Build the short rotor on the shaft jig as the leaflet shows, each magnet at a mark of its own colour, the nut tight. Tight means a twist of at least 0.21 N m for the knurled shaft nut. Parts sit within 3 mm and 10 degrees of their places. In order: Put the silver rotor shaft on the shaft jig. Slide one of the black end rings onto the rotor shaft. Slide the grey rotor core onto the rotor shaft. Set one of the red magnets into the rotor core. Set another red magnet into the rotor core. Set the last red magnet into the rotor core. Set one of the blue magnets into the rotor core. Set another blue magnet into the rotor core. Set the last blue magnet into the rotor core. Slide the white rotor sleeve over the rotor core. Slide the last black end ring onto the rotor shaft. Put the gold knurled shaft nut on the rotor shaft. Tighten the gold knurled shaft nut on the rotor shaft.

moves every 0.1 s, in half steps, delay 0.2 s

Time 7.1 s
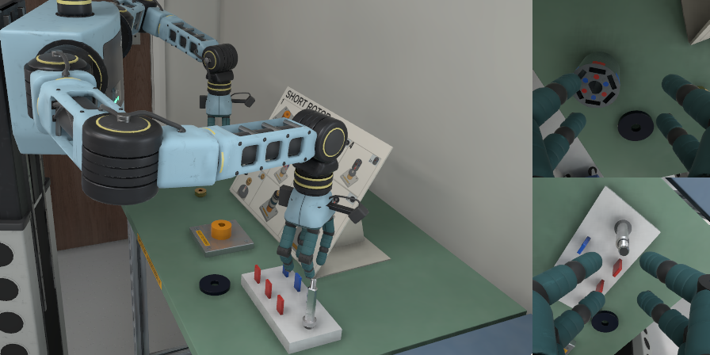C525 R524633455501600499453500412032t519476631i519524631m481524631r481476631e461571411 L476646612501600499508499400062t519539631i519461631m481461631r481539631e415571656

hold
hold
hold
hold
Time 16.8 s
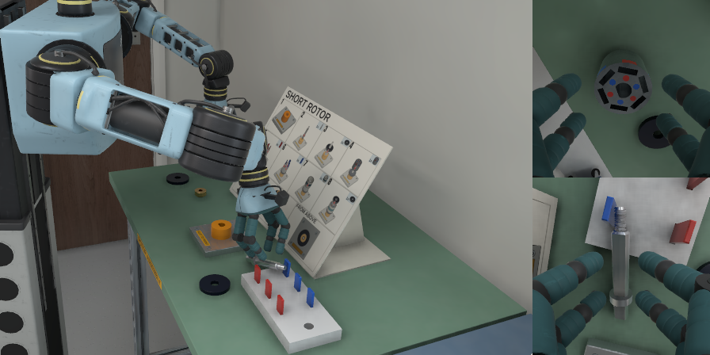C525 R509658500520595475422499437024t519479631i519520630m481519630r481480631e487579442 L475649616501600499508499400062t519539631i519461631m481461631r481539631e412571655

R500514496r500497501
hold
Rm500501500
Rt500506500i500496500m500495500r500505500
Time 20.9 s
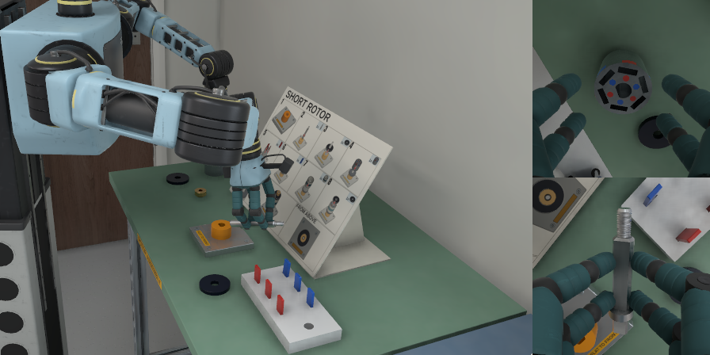C525 R503642507522597492472498404009t519489630i519514630m481513631r481488630e486570437 L475649616501600499508499400062t519539631i519461631m481461631r481539631e412571655

R482488530508444497500
R483488528509446493500
R485488528511448491500
R487488526513450488500
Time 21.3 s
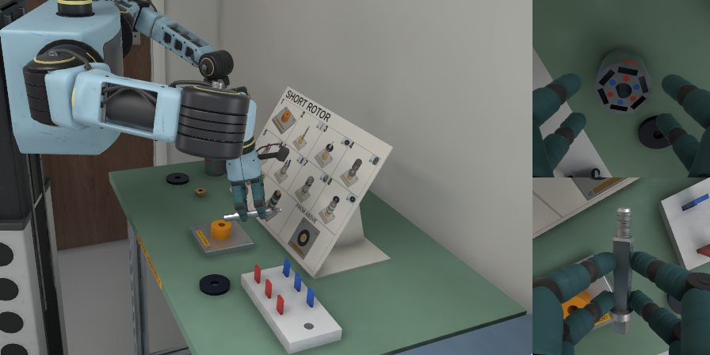C525 R501640513523597503507501400009t519489630i519514630m481513631r481488630e485568437 L475650616501600499508499400062t519539631i519461631m481461631r481539631e412571655

R487488526514452486500
R489488526516454484500
R489488526518456482500
R489490524521460477500
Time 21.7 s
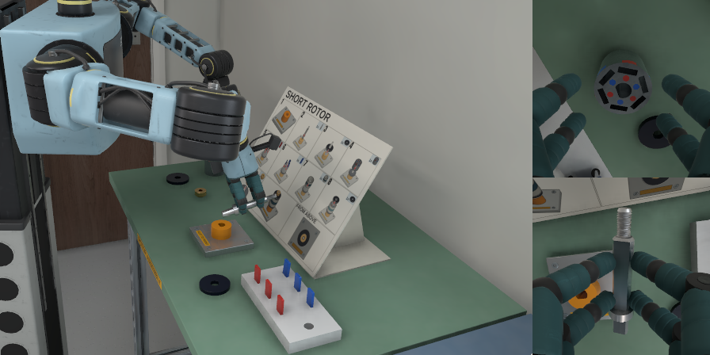C525 R499639518528595517537506407009t519489630i519514630m481513631r481488630e484568434 L475649616501600499508499400062t519539631i519461631m481461631r481539631e412571655

R488490522523462475500
R488490522525466473500
R490490519527468471500
R490492519530472468500t500521489m500467479
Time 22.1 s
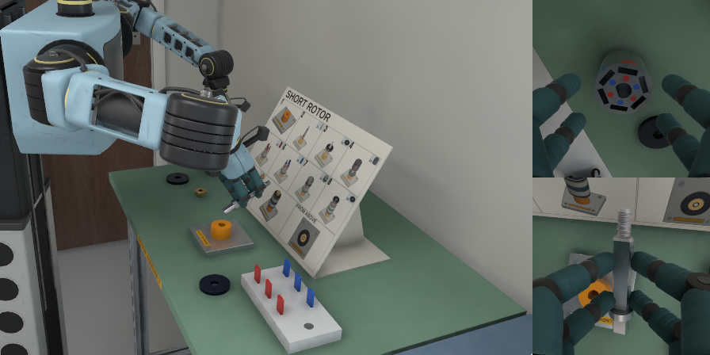C525 R497637523533587536559510420009t519489630i519514630m481513631r481488630e480570429 L475649616501600499508499400062t519539631i519461631m481461631r481539631e412571655

R492492519532476468500
R492496515527482473500
R491496511522488479500
R493498507516492484500
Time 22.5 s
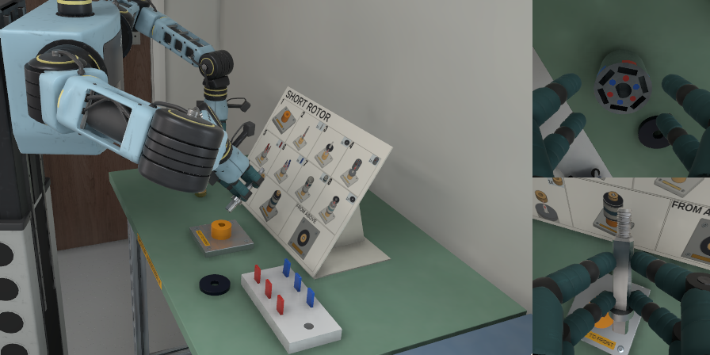C525 R497635528541572556573511433009t519489630i519514630m481513631r481488630e475576422 L475649616501600499508499400062t519539631i519461631m481461631r481539631e412571655

R491496509514494486500e478536488
R490494513514492486500e455578481
R490494513514494486500e427620479
R488494514514494484500e400646488
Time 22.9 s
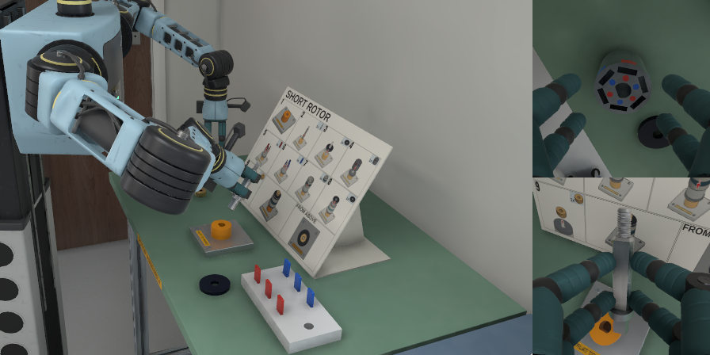C525 R496635530544562565578509438009t519489630i519514630m481513631r481488630e471583420 L475649616501600499508499400062t519539631i519461631m481461631r481539631e412571655

R494498499510498485500e375648497
R494500499510500485500e365638514
R498502496510502485500e356622529
R497504494510504485500e358602539
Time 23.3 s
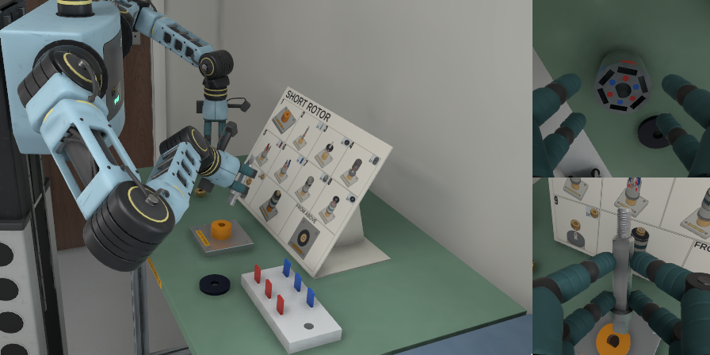C525 R494633533546554571581507442009t519489630i519514630m481513631r481488630e452608419 L475649616501600499508499400062t519539631i519461631m481461631r481539631e412571655

R497504492510504487500e374574539
R495504495510504487500e392554537
R488502499516506480500e357554564
R480504498521512471500e317544585
